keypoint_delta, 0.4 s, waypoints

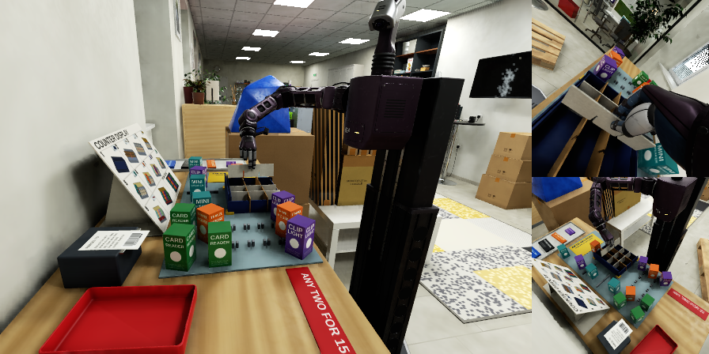R -45 260 945, 2 99 -11, 10 -11 -99, 0, tips 13 33 104, 21 44 106, 5 45 105, -9 36 47, -18 35 42. Base. Camera 386, 1 30 95, 100 -4 0

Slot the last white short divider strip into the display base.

R499509521498500501502500502t503512496i498493497m500495498r500499500l500500500 B500500500
